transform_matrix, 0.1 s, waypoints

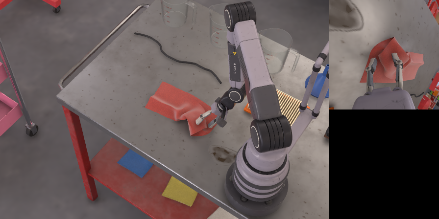R 270 -104 30, 38 32 -87, 68 54 49, 40. Camera -248 838 1656, 34 -46 -82, -81 -59 -1
matrix: -0.631 0.678 0.377 0.270 0.776 0.544 0.320 -0.104 0.012 0.495 -0.869 0.030; gripper: 0.040

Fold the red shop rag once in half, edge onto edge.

matrix: -0.631 0.677 0.379 0.276 0.776 0.543 0.322 -0.099 0.012 0.498 -0.867 0.028
